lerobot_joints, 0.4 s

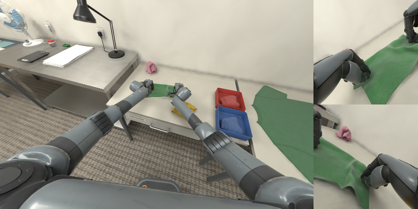R joints 41 6 -30 46 -13 -29 56, 779 -76 818, 35 13 -93, 94 -3 34, 0, tips 17 43 123, 24 51 125, 6 46 123, -14 42 56. L joints 47 18 -41 46 34 -20 22, 795 119 818, 30 -21 -93, -92 20 -35, 0, tips 17 -43 122, 24 -52 125, 6 -48 123, -14 -43 56. Torso joints 671. Base. Head 6 50. Camera 125 8 1422, 64 7 -77, 10 -99 0
{"right_j1.pos": 41.2, "right_j2.pos": 6.0, "right_j3.pos": -29.5, "right_j4.pos": 45.8, "right_j5.pos": -12.7, "right_j6.pos": -29.1, "right_j7.pos": 56.4, "right_grip.pos": 0, "right_thumb_x.pos": 16.6, "right_thumb_y.pos": 42.8, "right_thumb_z.pos": 123.0, "right_index_x.pos": 23.8, "right_index_y.pos": 51.0, "right_index_z.pos": 124.9, "right_middle_x.pos": 5.6, "right_middle_y.pos": 46.3, "right_middle_z.pos": 123.3, "right_ring_x.pos": -13.5, "right_ring_y.pos": 42.5, "right_ring_z.pos": 56.3, "left_j1.pos": 46.8, "left_j2.pos": 18.4, "left_j3.pos": -41.2, "left_j4.pos": 45.7, "left_j5.pos": 33.7, "left_j6.pos": -19.9, "left_j7.pos": 22.2, "left_grip.pos": 0, "left_thumb_x.pos": 16.8, "left_thumb_y.pos": -43.1, "left_thumb_z.pos": 122.2, "left_index_x.pos": 23.9, "left_index_y.pos": -51.6, "left_index_z.pos": 124.8, "left_middle_x.pos": 5.6, "left_middle_y.pos": -47.9, "left_middle_z.pos": 123.1, "left_ring_x.pos": -13.5, "left_ring_y.pos": -42.6, "left_ring_z.pos": 56.2, "t1.pos": 671.2, "forward.pos": 0.0, "left.pos": 0.0, "turn_left.pos": 0.0, "pan.pos": 5.9, "tilt.pos": 50.1}

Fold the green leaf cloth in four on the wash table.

{"right_j1.pos": 44.4, "right_j2.pos": 1.0, "right_j3.pos": -29.6, "right_j4.pos": 39.1, "right_j5.pos": -19.2, "right_j6.pos": -28.4, "right_j7.pos": 62.3, "right_grip.pos": 0, "right_thumb_x.pos": 19.2, "right_thumb_y.pos": 59.6, "right_thumb_z.pos": 116.2, "right_index_x.pos": 22.8, "right_index_y.pos": 39.4, "right_index_z.pos": 119.9, "right_middle_x.pos": 5.6, "right_middle_y.pos": 40.1, "right_middle_z.pos": 119.8, "right_ring_x.pos": -13.4, "right_ring_y.pos": 42.1, "right_ring_z.pos": 57.0, "left_j1.pos": 48.1, "left_j2.pos": 23.0, "left_j3.pos": -44.2, "left_j4.pos": 44.7, "left_j5.pos": 46.6, "left_j6.pos": -18.3, "left_j7.pos": 14.0, "left_grip.pos": 0, "left_thumb_x.pos": 18.9, "left_thumb_y.pos": -57.0, "left_thumb_z.pos": 116.5, "left_index_x.pos": 22.9, "left_index_y.pos": -42.0, "left_index_z.pos": 120.8, "left_middle_x.pos": 5.6, "left_middle_y.pos": -41.4, "left_middle_z.pos": 119.4, "left_ring_x.pos": -13.4, "left_ring_y.pos": -42.3, "left_ring_z.pos": 56.9, "t1.pos": 670.8, "forward.pos": 0.0, "left.pos": 0.0, "turn_left.pos": 0.0, "pan.pos": 6.0, "tilt.pos": 50.1}
